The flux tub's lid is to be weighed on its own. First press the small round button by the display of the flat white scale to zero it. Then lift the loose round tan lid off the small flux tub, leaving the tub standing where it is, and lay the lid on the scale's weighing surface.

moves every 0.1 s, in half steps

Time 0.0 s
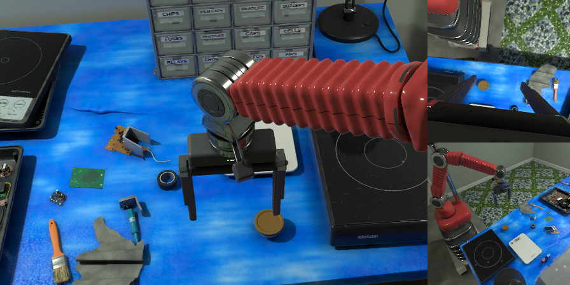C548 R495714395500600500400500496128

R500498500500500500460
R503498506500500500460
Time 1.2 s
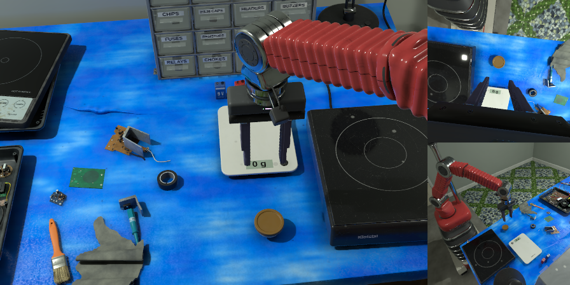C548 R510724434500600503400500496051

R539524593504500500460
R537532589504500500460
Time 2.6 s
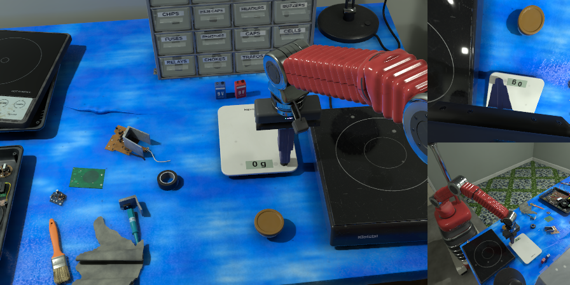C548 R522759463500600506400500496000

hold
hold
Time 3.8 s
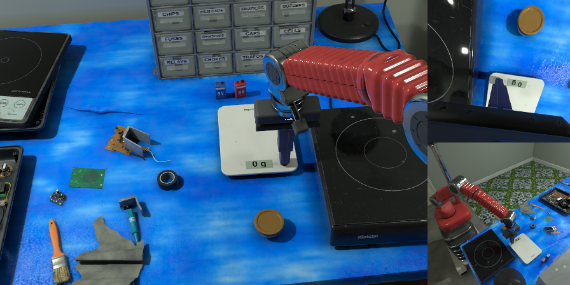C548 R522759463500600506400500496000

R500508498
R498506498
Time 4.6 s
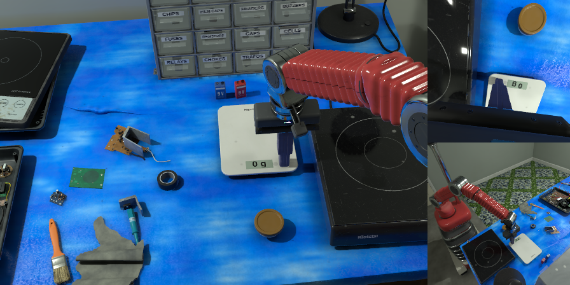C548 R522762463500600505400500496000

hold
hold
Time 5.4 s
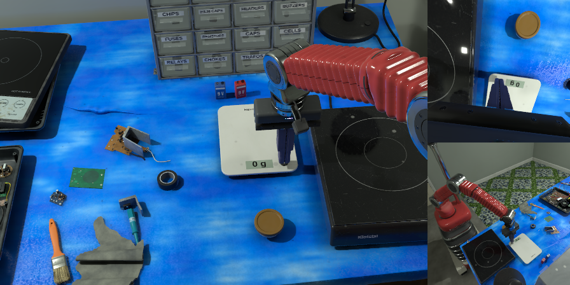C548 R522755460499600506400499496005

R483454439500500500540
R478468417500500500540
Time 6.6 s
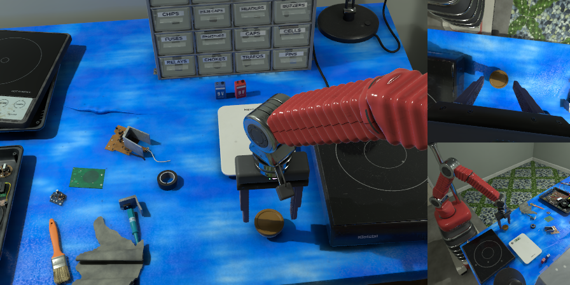C548 R512755422499600506400499496083

hold
hold
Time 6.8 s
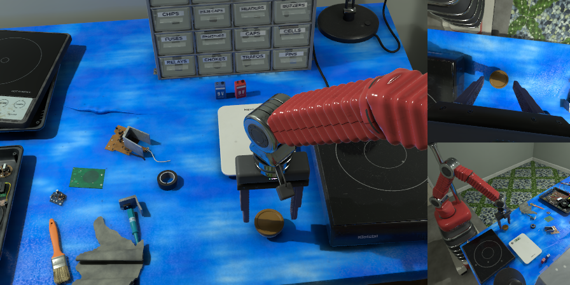C548 R512755422499600506400499496083

hold
R500504500
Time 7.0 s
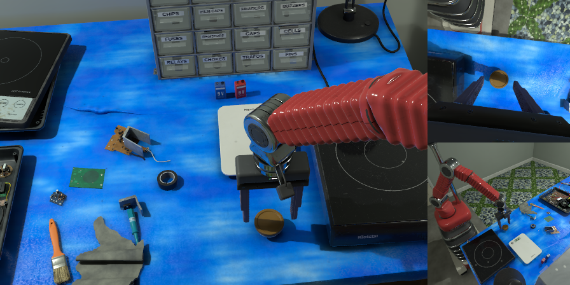C548 R512755422499600506400499496083

R500514500
R500520500
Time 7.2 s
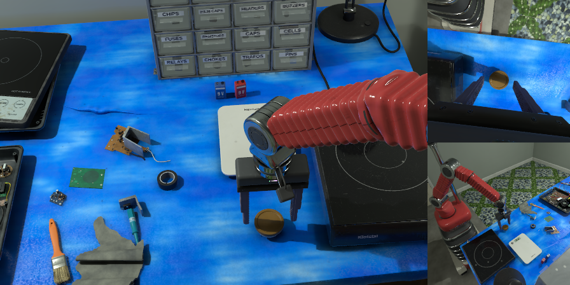C548 R512757422499600506400499496083

R500522500
R500518500
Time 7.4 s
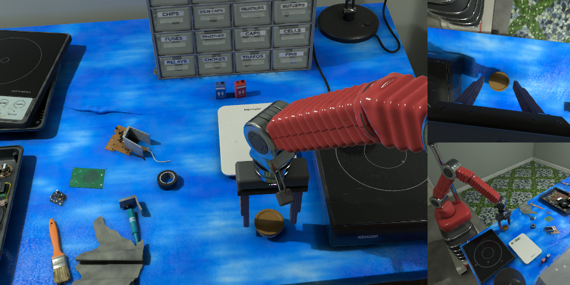C548 R512760422499600506400499496083

R498512502500502498500
hold
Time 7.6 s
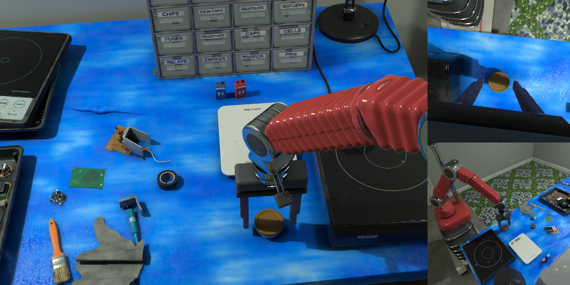C548 R511761422500600506400500497083

R500498500500500500500
hold
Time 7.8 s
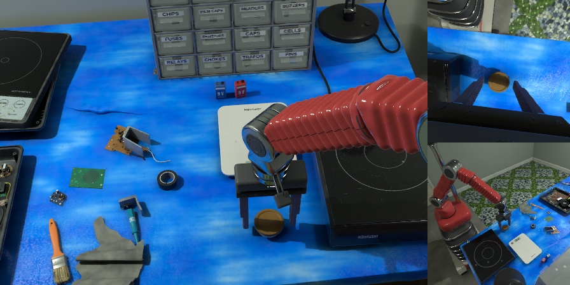C548 R511761422500600506400500497083

R500496498500500500473
hold
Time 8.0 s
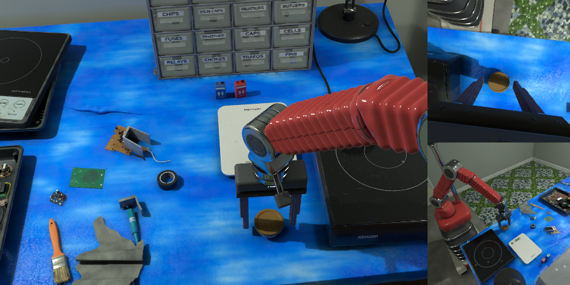C548 R511761422500600506400500497083

hold
hold
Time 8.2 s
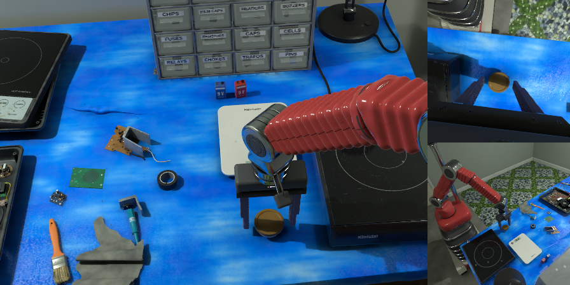C548 R511761422500600506400500497077

hold
hold
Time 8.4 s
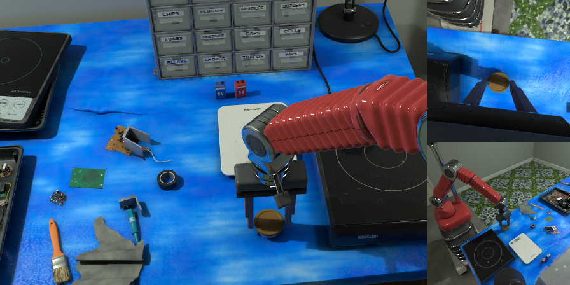C548 R511761422500600506400500497062

hold
hold
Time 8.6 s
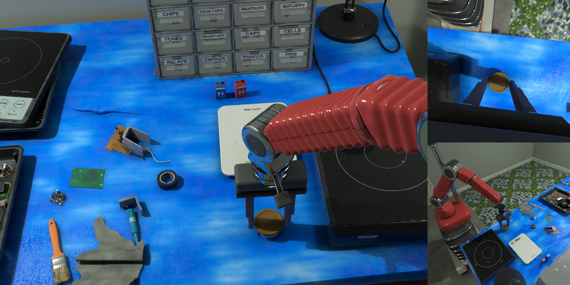C548 R511761422500600506400500497062

R500494500
R500488500500500500494
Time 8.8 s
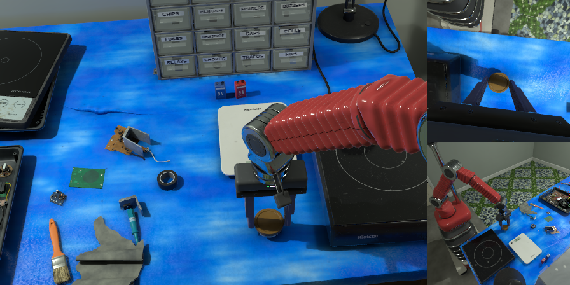C548 R511760422500600506400500497061

R500474500
R500460500
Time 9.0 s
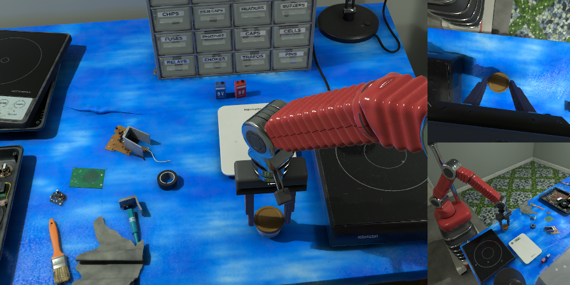C548 R511758422500600506400500497061

R500456500
R500464500
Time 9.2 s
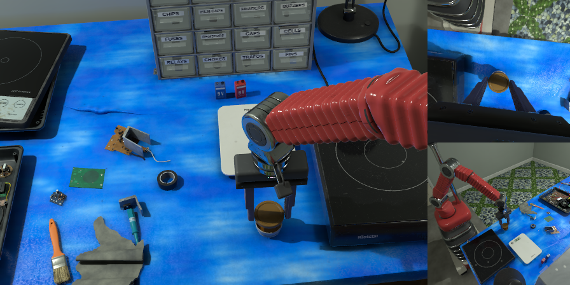C548 R511754422500600506400500497061

R500476500
hold
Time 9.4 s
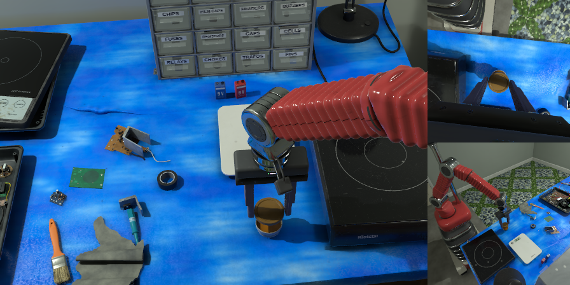C548 R511751422500600506400500497061

R500494500
hold
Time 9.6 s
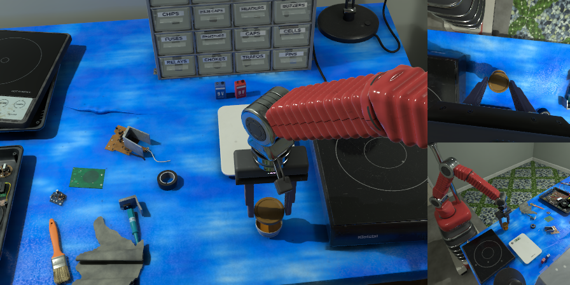C548 R511751422500600506400500497061

hold
R501498510
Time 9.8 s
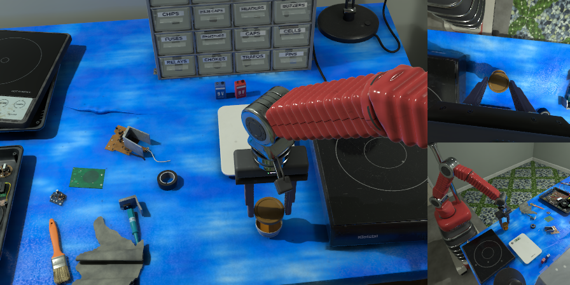C548 R511751422500600506400500497061

R501498526
R500498548
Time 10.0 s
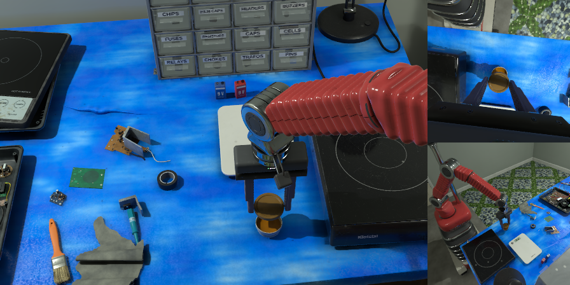C548 R511751426500600506400500497061

R500498568
R499498587
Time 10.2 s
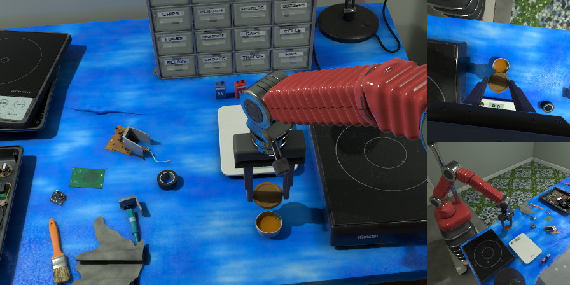C548 R511751432500600506400500497061

R500498597
R502498601
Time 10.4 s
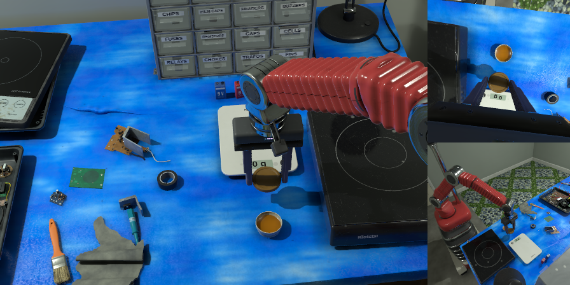C548 R511752445500600505400500497061

R501498603502500502500
R499496605
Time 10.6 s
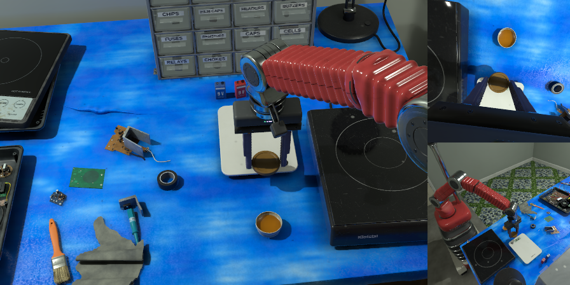C548 R512752456500600505400500497061

R498498600
R499502593
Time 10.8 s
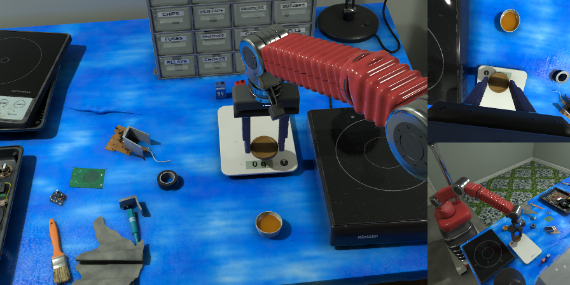C548 R511752467499600505400500497061

R498506582
R498516566
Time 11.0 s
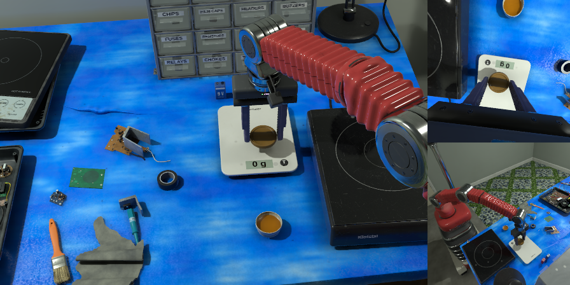C548 R511753475499600505400500497061

R498526552
R500532534
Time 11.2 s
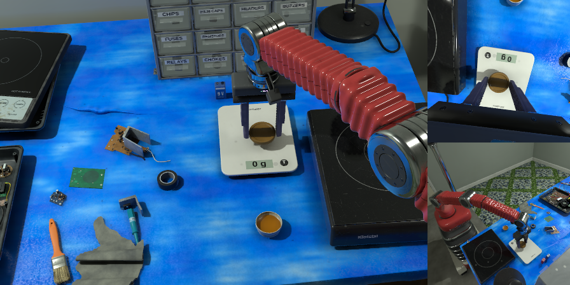C548 R511756479499600505400500497061

R502532518
R501522508
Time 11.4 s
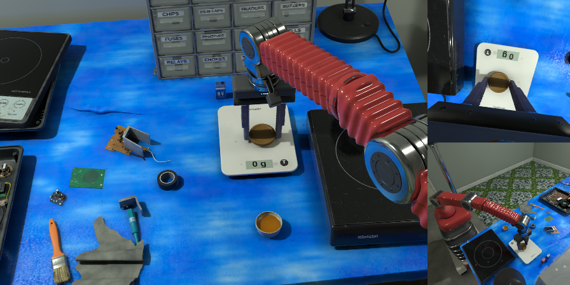C548 R511760482499600506400500497061

R500514502
R498504500
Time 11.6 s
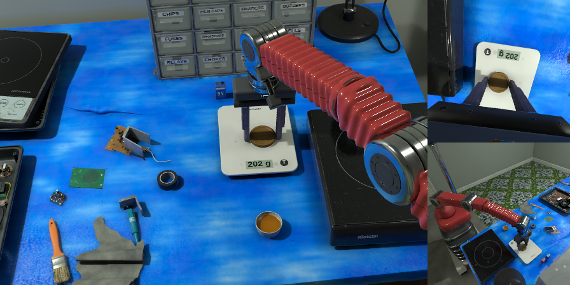C548 R511761482499600506400499497061

hold
hold
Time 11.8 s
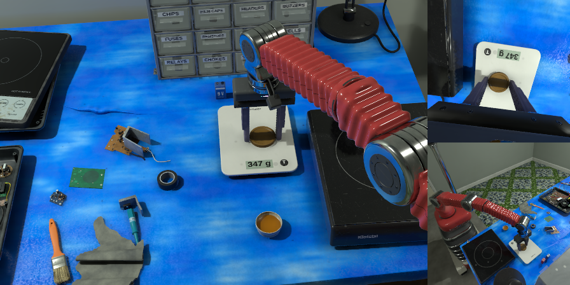C548 R511762482499600506400500497061

R498500500500500500521
hold
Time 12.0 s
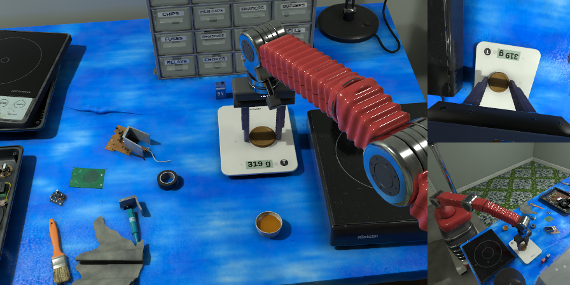C548 R511762482500600506400500497061

hold
R500500498
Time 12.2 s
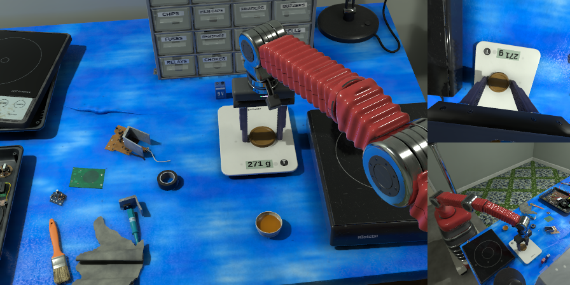C548 R511762482499600506400500497073

hold
hold
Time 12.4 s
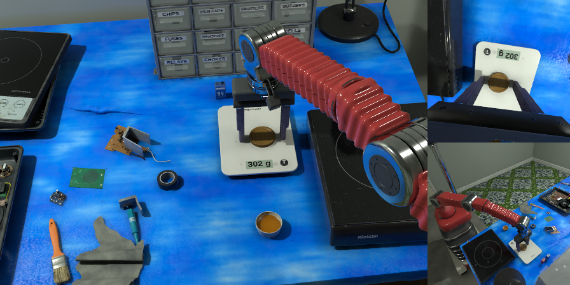C548 R511762482500600506400500497082

hold
R500490500
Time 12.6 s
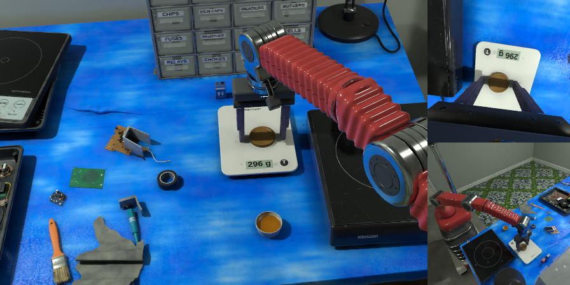C548 R511762482500600506400500497082

R500480498
R500460498
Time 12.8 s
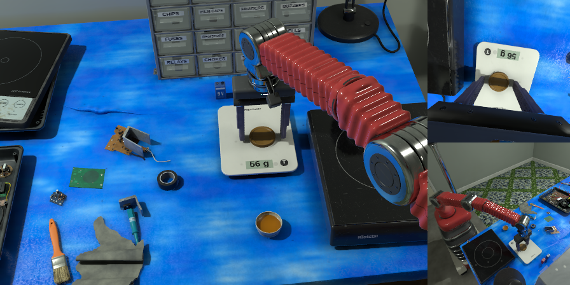C548 R511759482500600506400500497082

R500444496
R505426491
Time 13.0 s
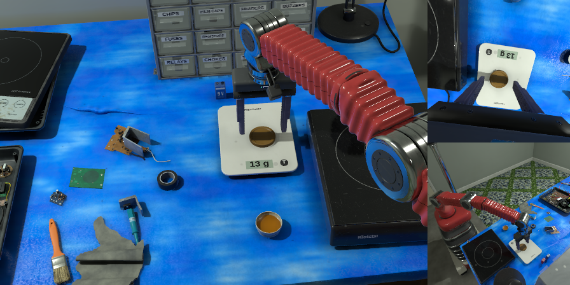C548 R512753482499600506400500497082

R511420479
R516424472
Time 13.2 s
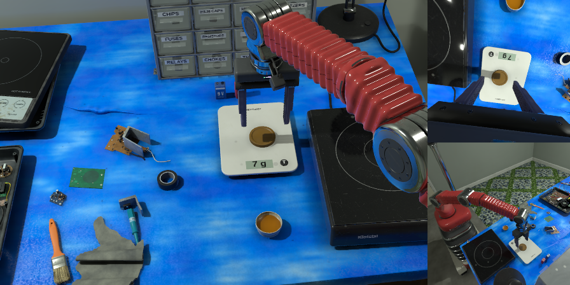C548 R513745479499600506400499497082

R516440468
R513458473
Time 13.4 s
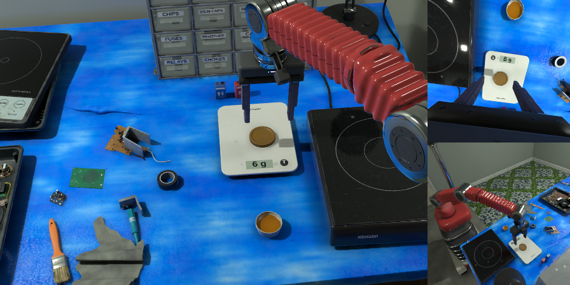C548 R515739476499600506400499497082

R508472481
R505484491
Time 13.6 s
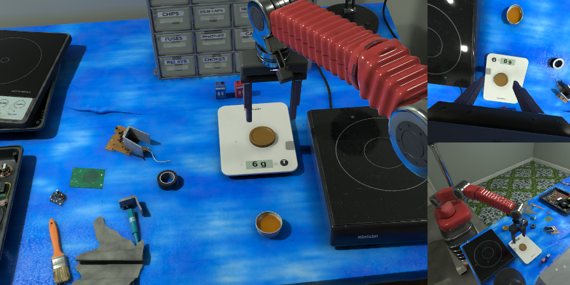C548 R515737474499600506400499497082

hold
hold
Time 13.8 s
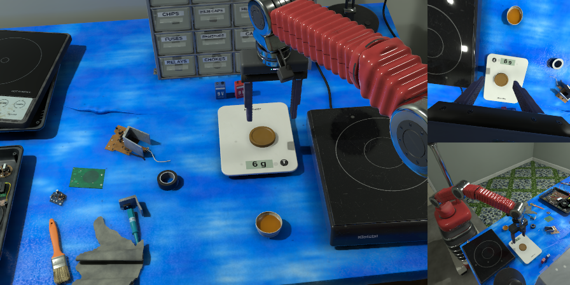C548 R516737474499600506400500497082

R500498498
hold
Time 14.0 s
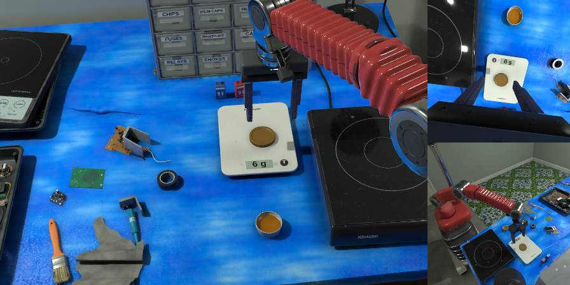C548 R516737474499600506400500497082

hold
hold
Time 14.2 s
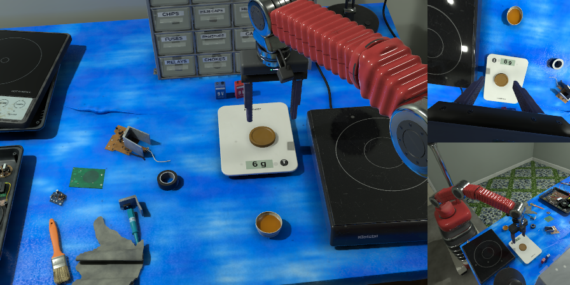C548 R516737474499600506400500497082

hold
hold
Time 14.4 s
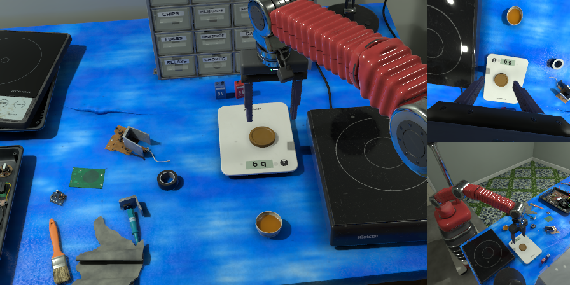C548 R516737474499600506400500497082

hold
hold
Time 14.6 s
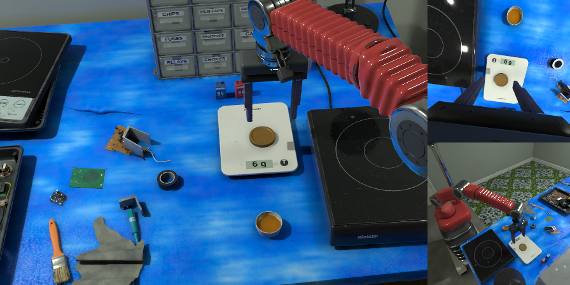C548 R516737474499600506400500497082

hold
hold
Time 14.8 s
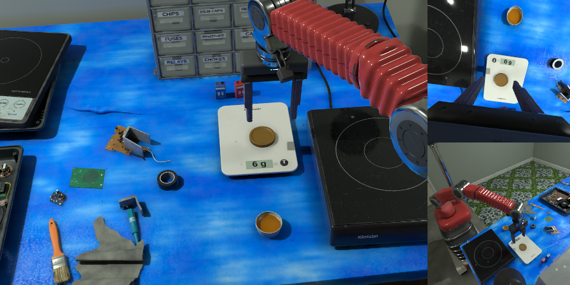C548 R516737474499600506400500497082

hold
hold
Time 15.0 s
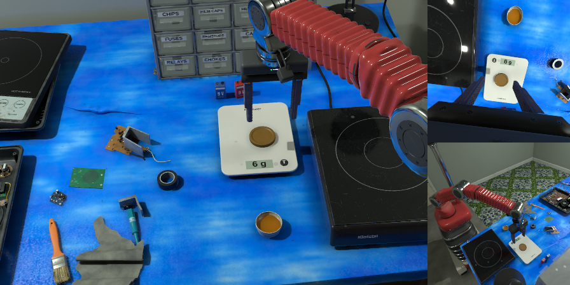C548 R516737474499600506400500497082

done
